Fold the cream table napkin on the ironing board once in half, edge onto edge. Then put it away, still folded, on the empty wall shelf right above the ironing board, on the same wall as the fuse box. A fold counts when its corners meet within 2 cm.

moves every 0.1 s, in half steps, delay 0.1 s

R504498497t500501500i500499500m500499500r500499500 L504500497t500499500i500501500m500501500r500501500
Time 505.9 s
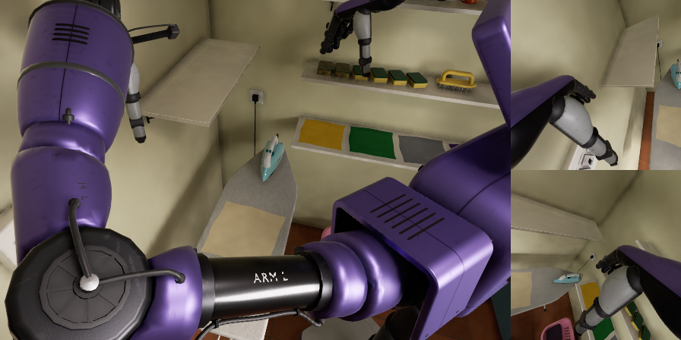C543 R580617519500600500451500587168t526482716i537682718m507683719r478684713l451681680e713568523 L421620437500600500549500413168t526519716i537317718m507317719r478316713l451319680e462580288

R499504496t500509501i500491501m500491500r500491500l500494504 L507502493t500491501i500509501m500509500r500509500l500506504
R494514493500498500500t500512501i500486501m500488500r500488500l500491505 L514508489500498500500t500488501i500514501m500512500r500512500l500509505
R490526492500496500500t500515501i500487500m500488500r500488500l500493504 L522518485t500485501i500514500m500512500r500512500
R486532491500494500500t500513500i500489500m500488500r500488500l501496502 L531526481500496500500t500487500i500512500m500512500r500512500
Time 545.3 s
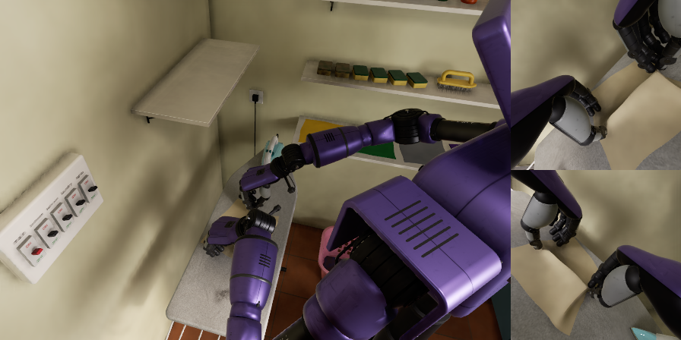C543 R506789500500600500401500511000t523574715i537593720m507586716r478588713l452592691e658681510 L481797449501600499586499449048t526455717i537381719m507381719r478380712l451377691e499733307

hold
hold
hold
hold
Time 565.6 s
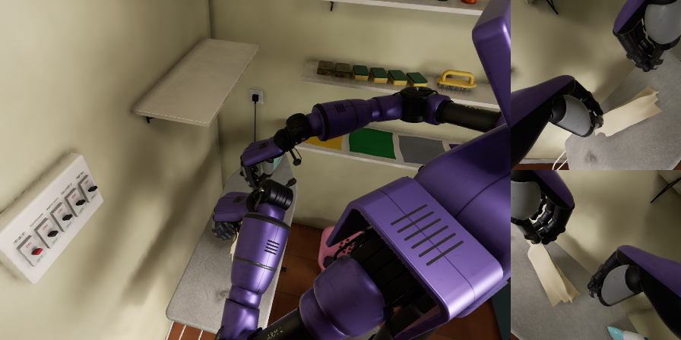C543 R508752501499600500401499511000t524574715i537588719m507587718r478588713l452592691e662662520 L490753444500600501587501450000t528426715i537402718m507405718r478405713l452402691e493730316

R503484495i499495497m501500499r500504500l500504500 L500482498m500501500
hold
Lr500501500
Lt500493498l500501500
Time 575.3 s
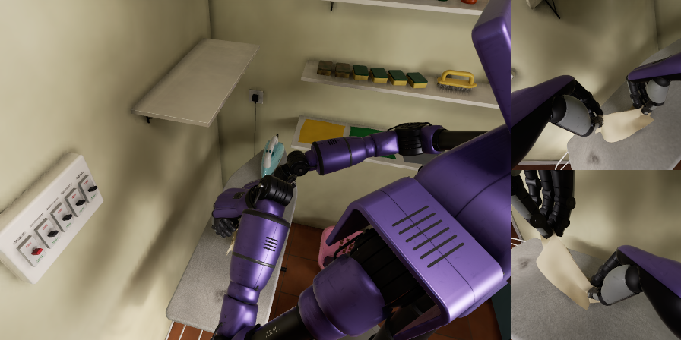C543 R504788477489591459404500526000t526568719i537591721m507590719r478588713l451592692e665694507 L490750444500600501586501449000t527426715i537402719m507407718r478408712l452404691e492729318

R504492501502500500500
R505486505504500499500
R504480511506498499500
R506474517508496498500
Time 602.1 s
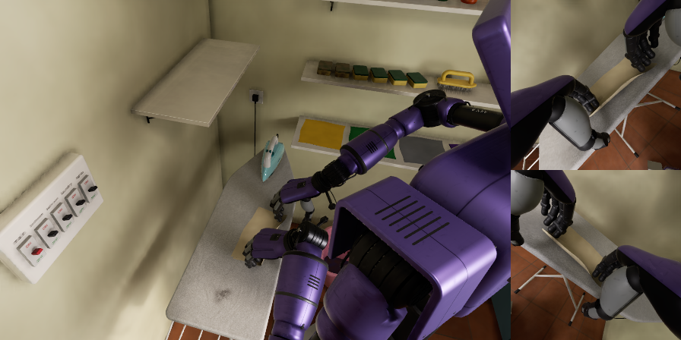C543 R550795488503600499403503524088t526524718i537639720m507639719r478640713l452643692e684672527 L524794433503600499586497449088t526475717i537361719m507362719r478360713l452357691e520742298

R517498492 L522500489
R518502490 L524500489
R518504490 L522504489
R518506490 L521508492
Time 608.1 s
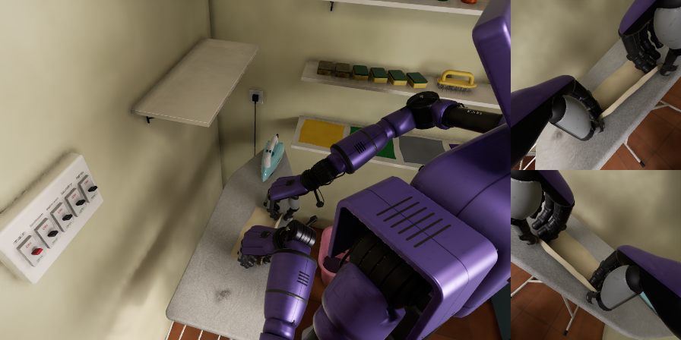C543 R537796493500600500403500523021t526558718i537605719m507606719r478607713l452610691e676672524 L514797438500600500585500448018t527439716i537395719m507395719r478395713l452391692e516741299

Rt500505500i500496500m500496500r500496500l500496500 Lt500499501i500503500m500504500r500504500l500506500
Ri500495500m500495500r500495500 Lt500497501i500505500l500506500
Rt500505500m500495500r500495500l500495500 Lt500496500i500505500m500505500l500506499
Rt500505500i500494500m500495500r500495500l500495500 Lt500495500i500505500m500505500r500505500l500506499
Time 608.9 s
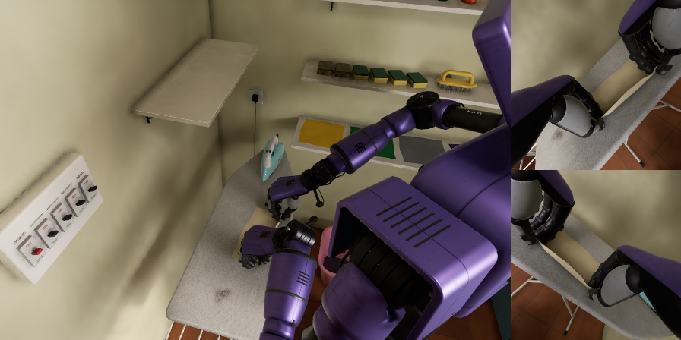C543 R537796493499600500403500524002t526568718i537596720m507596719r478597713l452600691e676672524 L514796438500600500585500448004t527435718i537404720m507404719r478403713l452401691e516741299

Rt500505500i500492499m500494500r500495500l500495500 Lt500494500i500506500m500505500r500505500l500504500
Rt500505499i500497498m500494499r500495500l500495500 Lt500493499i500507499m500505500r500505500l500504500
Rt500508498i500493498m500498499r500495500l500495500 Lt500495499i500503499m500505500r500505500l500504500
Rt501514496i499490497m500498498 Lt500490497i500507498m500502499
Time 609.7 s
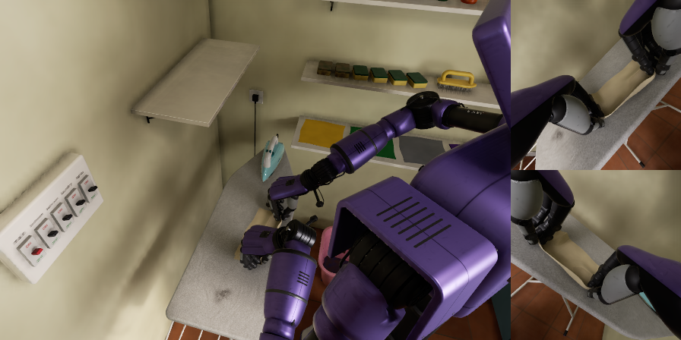C543 R537796493500600500403500524000t526569719i537592721m507590719r478588713l452591691e676672524 L514796438500600500585500448000t527431719i537408721m507412719r478412713l451408691e516741299

Lt501481494
Li498513495m501503498
R504500497 L502498498
R504496499 L502494498
R502490500 L500490498500500502500t501481494
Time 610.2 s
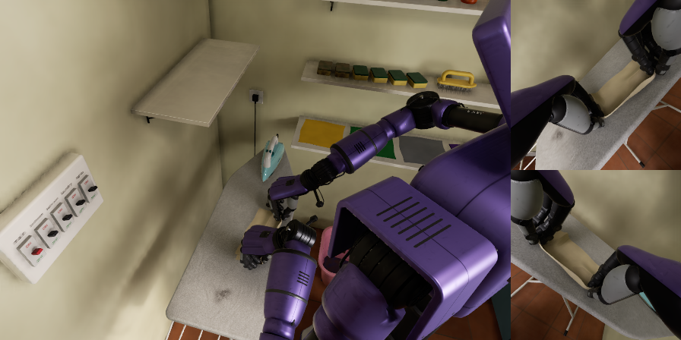C543 R537796493500600500403500524000t526569719i537592721m507590719r478588713l452591691e676672524 L514796438500600500585500448000t527430718i537407721m507412719r478412713l451408691e516741299

R500484498 L500484498
R498478498502498502500 L498480498500500502500e490502529
R496476501 L496476501500500502500
R494472501500500502500 L494474501500500502500
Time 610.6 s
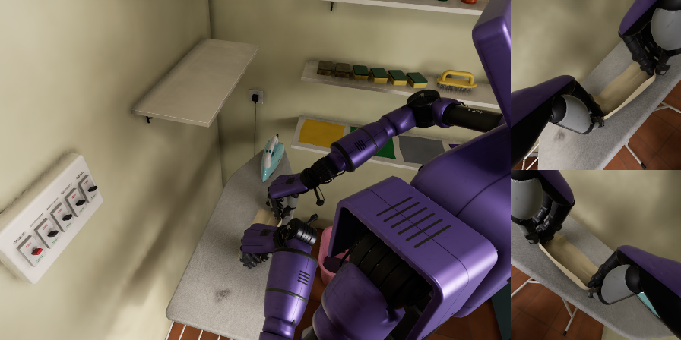C543 R537793493499600500403499523000t526569719i537592721m508589719r478588713l452591691e676670525 L513793438499600501585502448000t526430718i537407721m507411719r478412713l451408691e515741300

R492470500500498502500 L494472501501500504500m500504499
R492470500500498502500 L492468502
R490470502500498502500 L491468504501500504500
R489472504500500502500 L489472504
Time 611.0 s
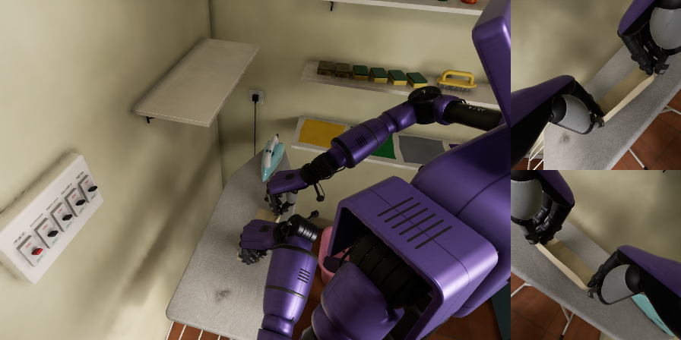C543 R535787494497600501403497522000t525570718i537592721m507590719r478588713l452591691e677667526 L512787439497600502585504448000t526430718i537407721m507412719r478412713l451408691e514740301

R490476502500500502500 L491476504500500502500e484500534
R494484499 L494482501
R498488498502500502500 L498488500
L500494500
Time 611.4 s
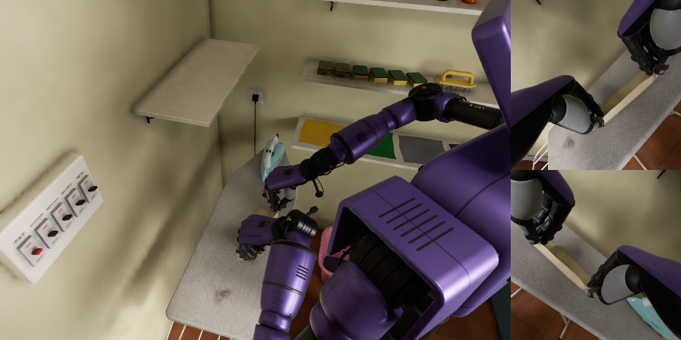C543 R532782495495600501403495522000t525570718i537592721m507590719r478588713l452591691e676664527 L509782440495600502585505448000t526430718i537407721m507412719r478412713l451408691e511740303

R502498498t503519494
R502500498
hold
hold
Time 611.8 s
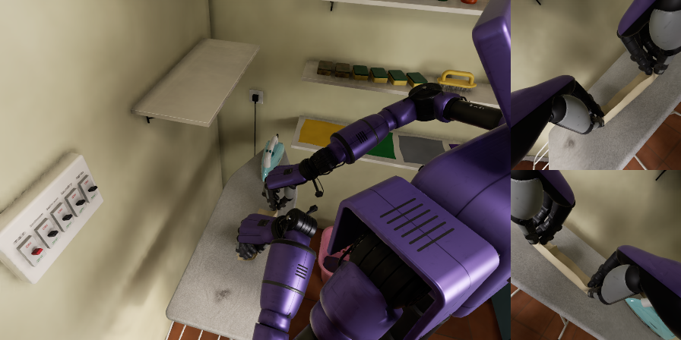C543 R532781495495600502403495522000t525570718i537592721m507590719r478588713l452591691e676664527 L509781441495600502585505448000t526430718i537407721m507412719r478412713l451408691e511740304

hold
hold
hold
hold
hold
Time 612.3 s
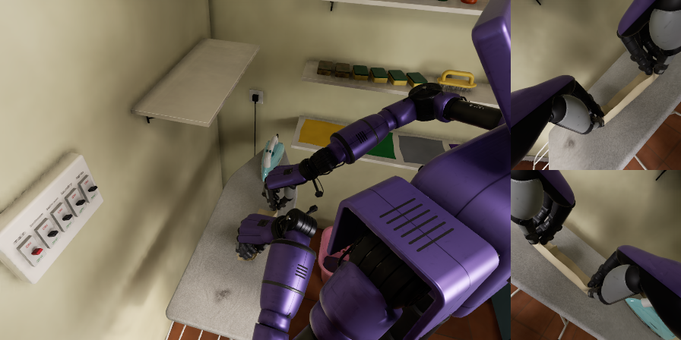C543 R532781495495600502403495522000t525570718i537592721m507590719r478588713l452591691e676664527 L509781441495600502585505448000t526430718i537407721m507412719r478412713l451408691e511740304

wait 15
R505504495 L504504497
R509512494500498498500 L507510496
R513518493 L511516494500500498500
R513518493498500498500 L511518494
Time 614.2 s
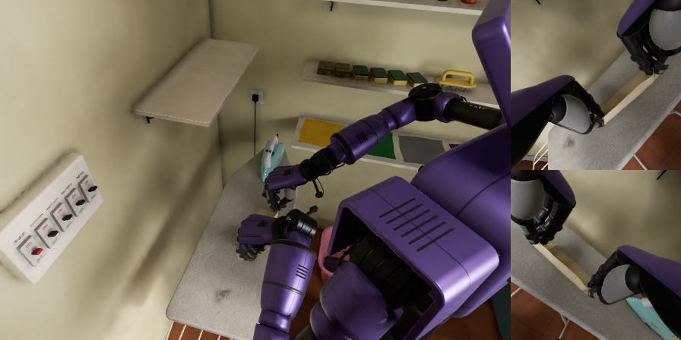C543 R532783495496600502402495522000t524570718i537592721m507590719r478588713l452591691e676664527 L510782440495600502585505448000t526430718i537407721m507412719r478412713l451408691e512740303

R513520493 L511520494500500498500
R513520493500500498500 L513520491500500498500
R513518491 L511518492500500498500
R509512492500500498500 L507514494
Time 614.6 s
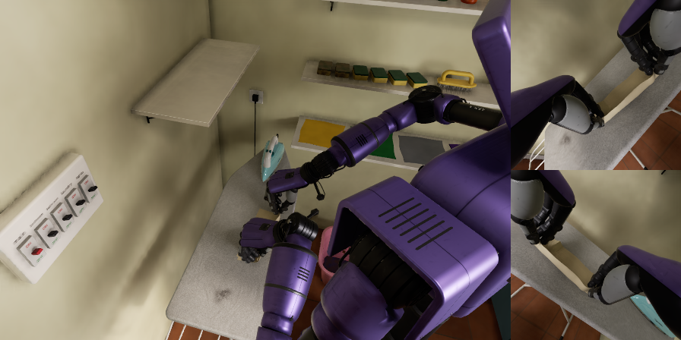C543 R535787494497600501402497522000t524570718i537592721m507590719r478588713l452591691e677667526 L512787439497600501585503448000t526430718i537407721m507412719r478412713l451408691e514741302

R505506495
hold
L502498498
R504498497
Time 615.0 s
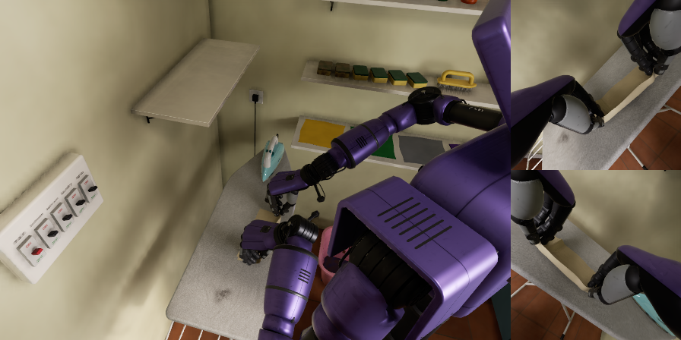C543 R536789494498600500402498522000t524570718i537592721m507590719r478588713l452591691e677668526 L513789439497600501585503448000t526430718i537407721m507412719r478412713l451408691e515741301

hold
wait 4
L502504498t501484494i499512496m500502498r500498500l500499500
L500510498t501493497i499504498m500496500r500494500l500494501
L500516498t500503499i500490501m500490500r500489500l500489500
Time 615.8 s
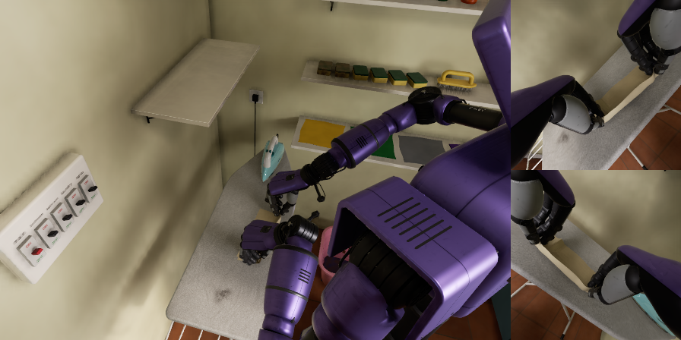C543 R536789494498600500402498522000t524570718i537592721m507590719r478588713l452591691e677667526 L513789439497600501585503448000t526430718i537407721m507412719r478412713l451408691e515741301

L500516498t500507500i500492499m500488501r500489500l501490500e496502519
L502514498t500508500i500493498r500492500l500493500
L502508498t500505500i500498498
hold
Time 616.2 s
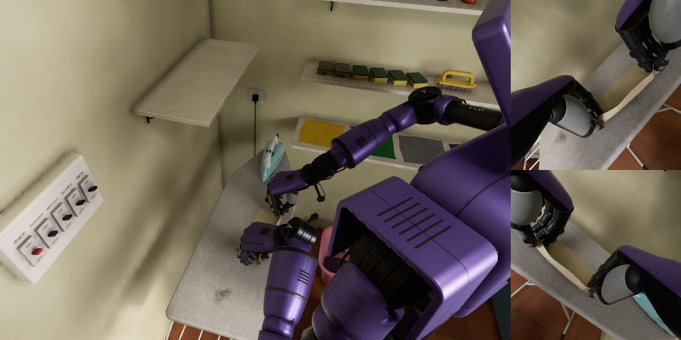C543 R536789494498600500402498522000t524570718i537592721m507590719r478588713l452591691e677667526 L513793439497600501585503448009t526436718i537400720m507400719r478400713l452397691e515741300

Li500500501l500499500
hold
L500500498i500501500
hold
hold
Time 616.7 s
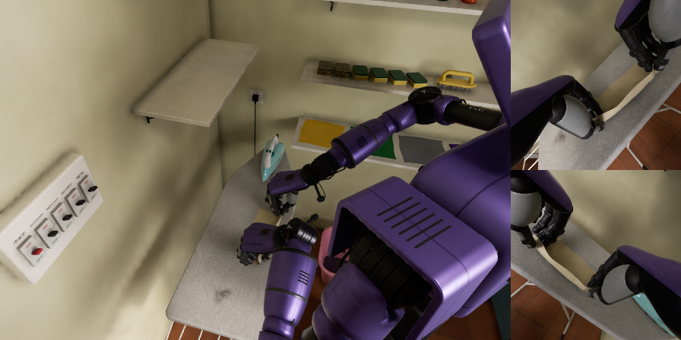C543 R536789494498600500402498522000t524570718i537592721m507590719r478588713l452591691e677667526 L513793439497600501585503448011t526437717i537399720m507399719r478398713l452395691e515741300

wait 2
Lt500499500i500501500m500502500r500501500l500502500
Lt500496500i500504500m500505500r500505500l500505500
Lm500505500l500505500
Lt500496500i500504500m500505500r500505500l500505500
Lt500496500i500504500m500505500r500505500l500505500
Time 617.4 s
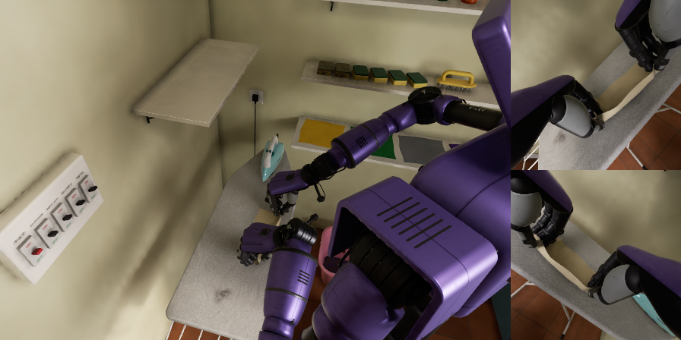C543 R536789494498600500402498522000t524570718i537592721m507590719r478588713l452591691e677667526 L512793439497600501585503448004t526434717i537403719m507404719r478402713l452399691e515741300

Li500504500m500505500r500505500l500505500
Lt500496500i500505500m500506500r500505500l500506500
Lt500496500i500505500r500505500
Lt500495500i500506500
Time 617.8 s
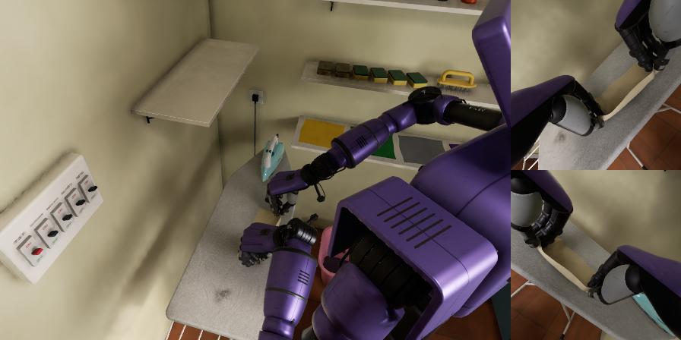C543 R536789494498600500402498522000t524570718i537592721m507590719r478588713l452591691e677667526 L512793439497600501585503448000t526431718i537406720m507410720r478408713l451406691e515741300

Lt500497499i499504499
Lt501490497i499507497m500503498
Lt501483495i499510496m500505498
R504502497t503517495i499488496m500497499r500501500l500501500 Lt502477493i499510496m500505498
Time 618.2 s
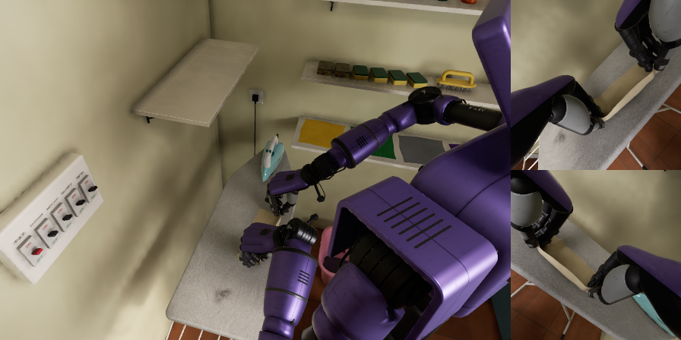C543 R536789494498600500402498522000t524570718i537592721m507590719r478588713l452591691e677667526 L513793439497600501585503448000t526434719i537410720m507412719r478412713l451408691e515741300

R502506498t503508497i500495498m500502500r500506500l500506500
R502512498t502497499i500508501m500508500r500511500l501509500
R504514497t502493499i499505498m500510500r500511500l501509500
R504514497t502492500i499510499r500508500l500508500
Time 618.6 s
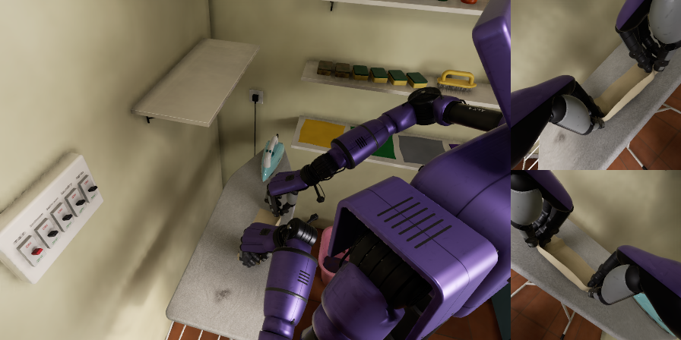C543 R536790494498600500402498522000t525570718i537594721m507593719r478594713l452597691e677668526 L513793439497600501585503448000t525433719i537410720m507414719r478412713l451408691e515741300

R504510497i500505498
R504506497t500498500i500503500
R502502498i500499500
hold
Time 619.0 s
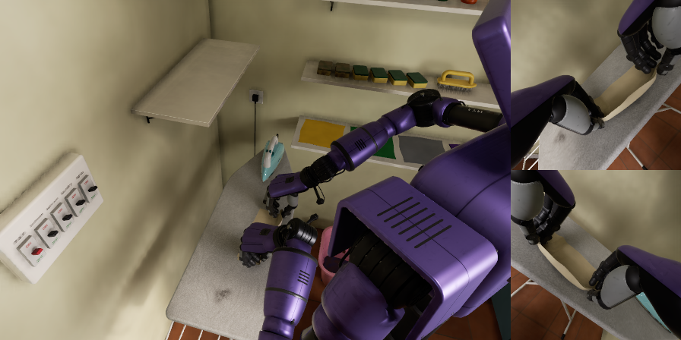C543 R536793494498600500402498521012t526563717i537602719m507601719r478601713l452604691e677670525 L512793439497600501585503448000t525433719i537410720m507414719r478412713l451408691e515741300

hold
Rt500502500i500497500m500497500r500496500l500497500
Rt500504500i500495500m500495500r500495500l500495500
Ri500495500m500495500r500495500
Rt500503501i500495500m500495500r500495500l500495500
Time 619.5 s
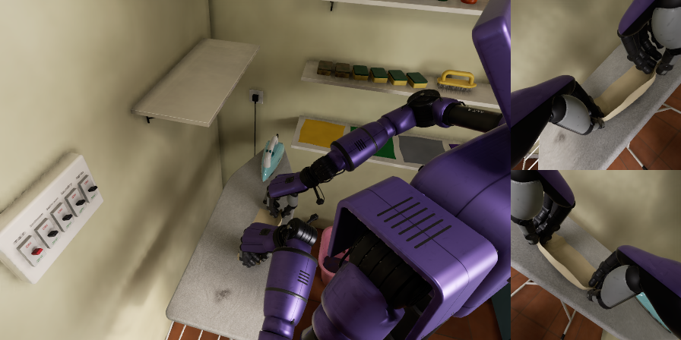C543 R536793494498600500402498522007t527565717i536598720m507598719r478598713l452602691e677670525 L512793439497600501585503448000t525433719i537410720m507414719r478412713l451408691e515741300

Rt500503500i500495500m500495500r500495500l500495500
Rt500504500i500494500m500495500r500495500l500495500
Rt500505500i500494500m500495500r500495500l500495500
Rt500506500m500495500r500496500l500496500
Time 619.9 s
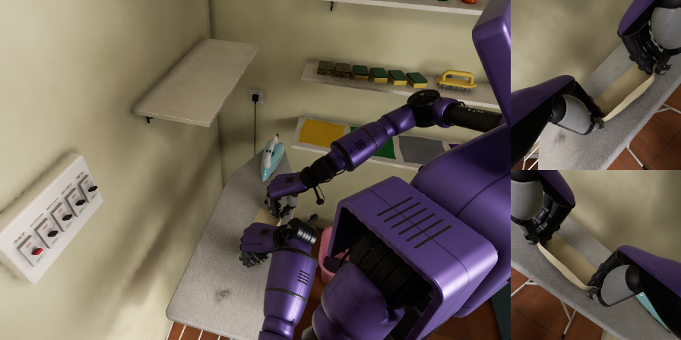C543 R536793494498600500402498522000t527568718i537593720m507592720r478592713l452596691e677670525 L512793439497600501585503448000t525433719i537410720m507414719r478412713l451408691e515741300

Rt500504499m500498499
Rt501512496i499491497m500496498
Rt501519494i499488496m500494497
R502496498t502522493i499487495m500493497 L500494498
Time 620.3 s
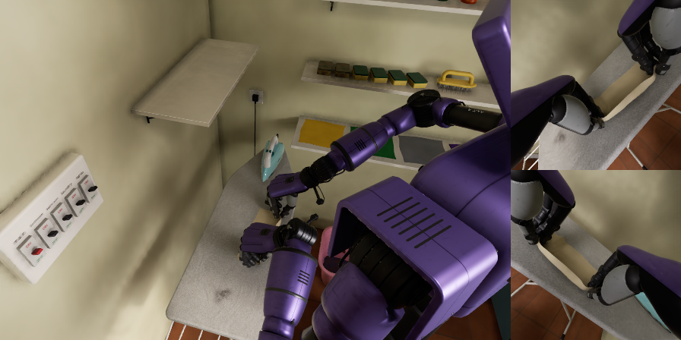C543 R536793494498600500402498522000t526567719i537591721m507590720r478588713l452592691e677670525 L513793439497600501585503448000t525433719i537410720m507414719r478412713l451408691e515741300

R498490498 L496490499
R492482502 L492482502500500502500
R488476502502500502500 L489476504
R487470505503500504500 L485470507501500504500
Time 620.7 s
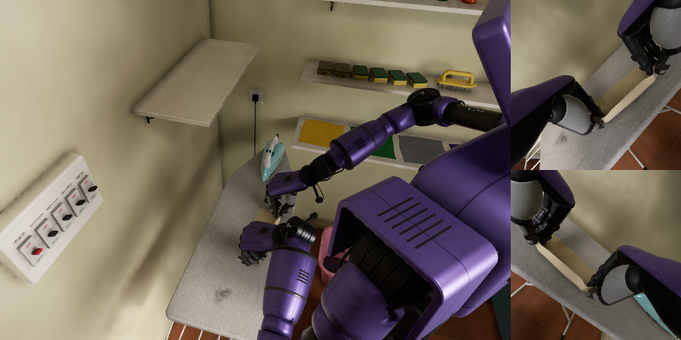C543 R534790495497600501402497522000t526568719i537591721m506590720r478588713l452592691e676669525 L511790440497600502585504448000t525433719i537410720m507414719r478412713l451408691e514740300

R485466505503500504500 L481464508501502504500
R481460506501500504500 L479458506501502504500e475494536
R479456506501500504500 L477454507501500504500
R479454508503500504500 L479454508503500505500
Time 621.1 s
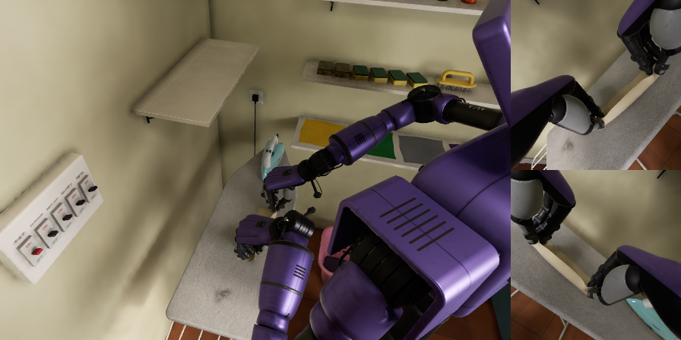C543 R529782497494600502403494522000t526568719i537591721m506590720r478588713l452592691e675666526 L506782442494600502585507447000t525433719i537410720m507414719r478412713l451408691e511739303

R483456508503500504500 L481452508501502506500
R485454505503500505500 L485452505501502506500
R485454505503498505500 L483452506501500506500e480496541
R487454505501498506500 L485452505501500506500
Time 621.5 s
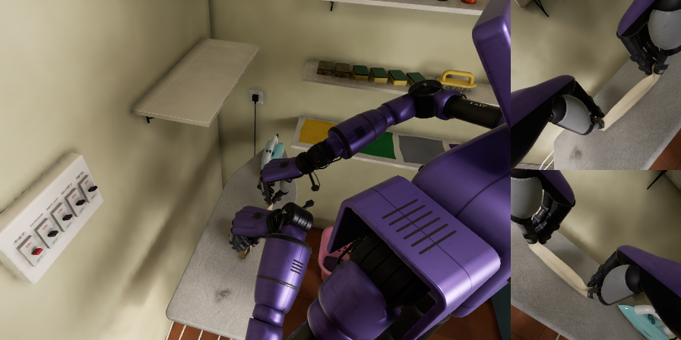C543 R525772499490599504403490522000t526568719i537591721m506590720r478588713l452592691e674661527 L502772444490599504584511447000t525433719i537410720m507414719r478412713l451408691e507738306

R485452507501500506500 L485452507501500504500
R489450508503500505500 L487452507503500504500
R491452506503500504500 L489452506503500505500e483496544
R491454504501500504500 L491454506501500506500
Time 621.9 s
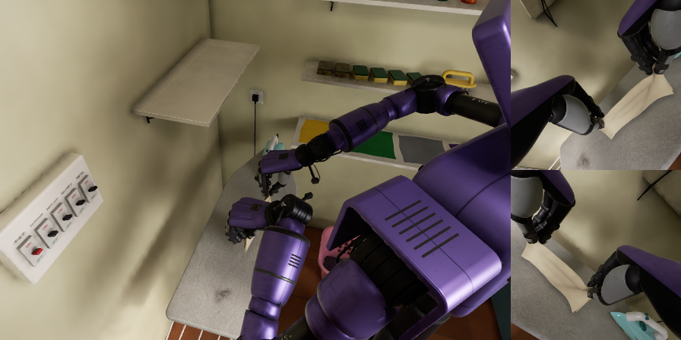C543 R521761501486599506403485521000t526568719i537591721m506590720r478588713l452592691e675656528 L498761446487599506583515447000t525433719i537410720m507414719r478412713l451408691e504737311

R491456504501500504500 L491458506501500506500
R493462506503500504500 L493464506501500504500
R496470503 L495468505501500504500
R498478500500500502500 L496474503
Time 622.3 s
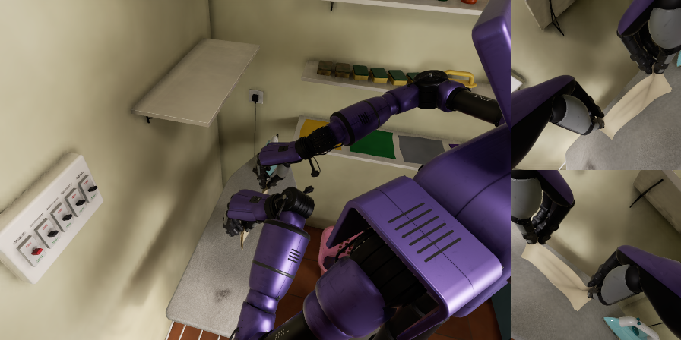C543 R519753503483598507404482521000t526568719i537591721m506590720r478588713l452592691e676652530 L496752448483598507583518447000t525433719i537410720m507414719r478412713l451408691e501736316

R498482500 L496482501500500502500
R500490498 L498490500
hold
hold
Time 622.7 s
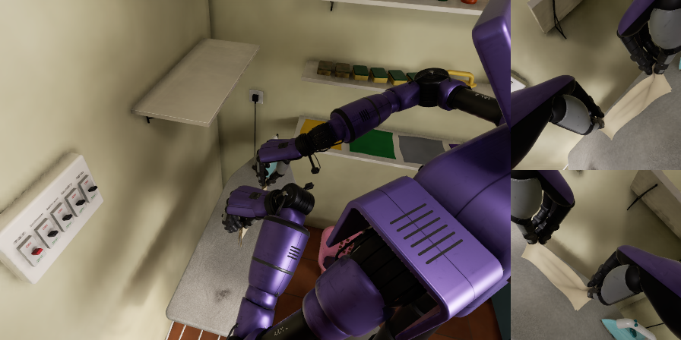C543 R518749504482598507404481521000t526568719i537591721m506590720r478588713l452592691e676650530 L495749449482598508583519447000t525433719i537410720m507414719r478412713l451408691e500736318

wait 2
L502498498
hold
R504498497 L502496498
R502488502 L502488502
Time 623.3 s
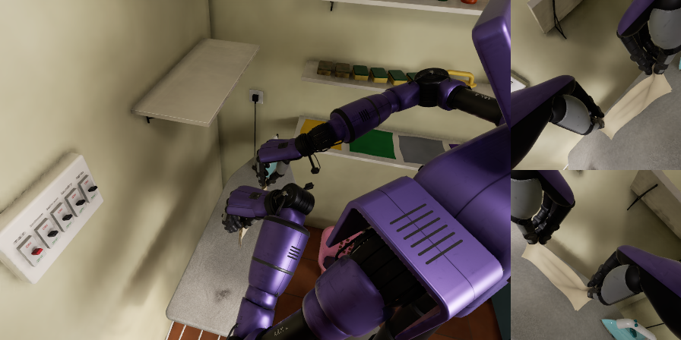C543 R518749503482598507404481521000t526568719i537591721m506590720r478588713l452592691e676650530 L495749448482598508583519447000t525433719i537410720m507414719r478412713l451408691e500736318

R504478507502500502500 L504478507500500502500
R503466514 L503468514e490496553
R504458518500498502500 L504458518500498502500
R503444524500498502500 L502444522500498502500
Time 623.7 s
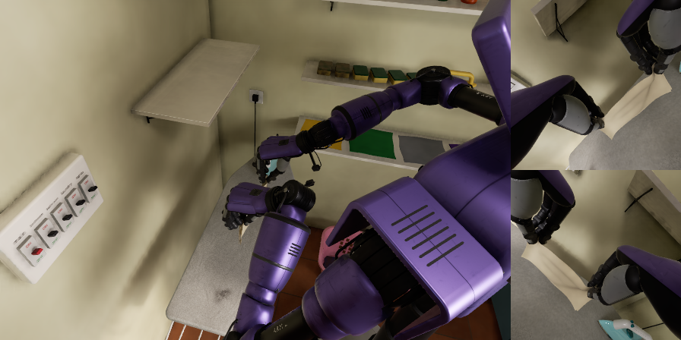C543 R518745505481598508404480521000t526568719i537591721m506590720r478588713l452592691e677648531 L495745450481598508583520447000t525433719i537410720m507414719r478412713l451408691e500735322

R505438525500498502500 L505436525500500502500
R504444520500500502500 L505442524501500504500
R503456516 L504454518e491488565
R503464514502500500500 L503462516500500502500
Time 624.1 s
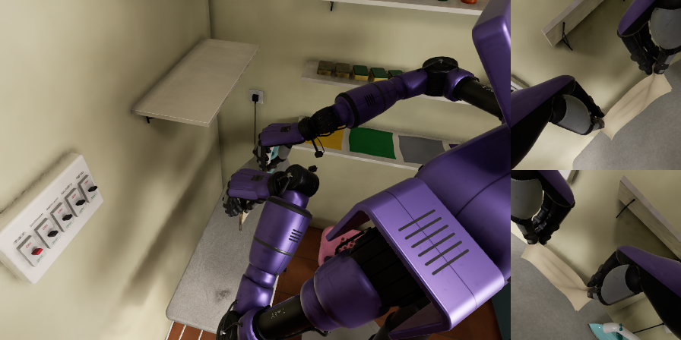C543 R518733511478597508405477520000t526568719i537591721m506590720r478588713l452592691e681639533 L496733456479597509583523448000t525433719i537410720m507414719r478412713l451408691e499735336

R499462515502498502500 L503462516e543520559
R503462514 L506460517500500502500e593548567
R506456517500500502500 L508456517e605546574
R504452520 L506454517501498506500e593532577
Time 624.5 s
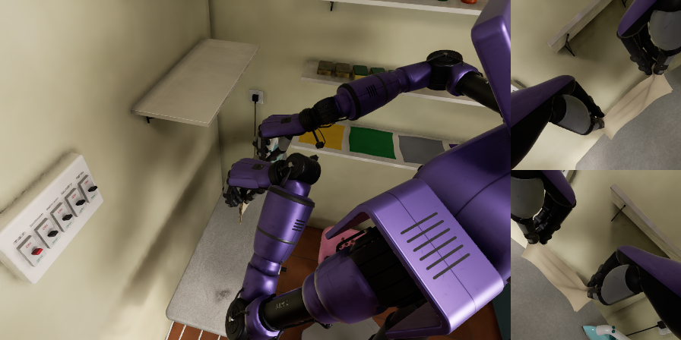C543 R518725515478597509405477519000t526568719i537591721m506590720r478588713l452592691e683633534 L496724460479597509582523448000t525433719i537410720m507414719r478412713l451408691e508738348

R502448520500500502500 L502446520502498508500e584518583
R503436524503498504500 L501436526504498509500e584508593
R506424529503498505500 L504424530504498509500e578494600
R508420531503500505500 L508420531504498509500e566482601
